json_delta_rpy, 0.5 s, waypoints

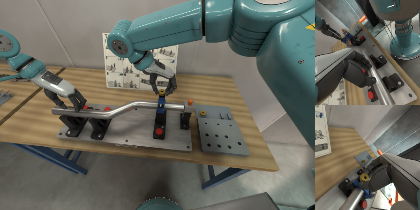R 496 -90 1029, -1 0 -100, -7 -100 0, 22, tips 16 28 125, 21 65 125, 4 64 125. L 487 251 1010, 3 17 -99, 19 97 17, 30, tips 15 -24 125, 24 -69 126, 6 -69 125. Base. Camera 153 -13 1339, 66 -11 -74, -17 -99 0

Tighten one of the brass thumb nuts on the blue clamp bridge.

{"right": {"position": {"x": 1.0, "y": -0.9, "z": -0.9}, "rotation": {"roll": 0.1, "pitch": -0.1, "yaw": 48.2}, "grip": 0.35, "thumb": {"thumb_x": 0.5, "thumb_y": -6.0, "thumb_z": 0.1}, "index": {"index_x": 0.0, "index_y": 4.7, "index_z": -0.2}, "middle": {"middle_x": 0.0, "middle_y": 7.0, "middle_z": 0.0}}, "left": {"position": {"x": 0.7, "y": -0.1, "z": -5.1}, "rotation": {"roll": 0.4, "pitch": 0.0, "yaw": 0.1}, "grip": 0.34, "thumb": {"thumb_x": 0.0, "thumb_y": -0.1, "thumb_z": 0.0}, "index": {"index_x": 0.2, "index_y": -6.4, "index_z": 0.8}, "middle": {"middle_x": 0.0, "middle_y": -0.4, "middle_z": 0.3}}, "base": {"forward": 0.0, "left": 0.1, "turn_left": 0.0}}
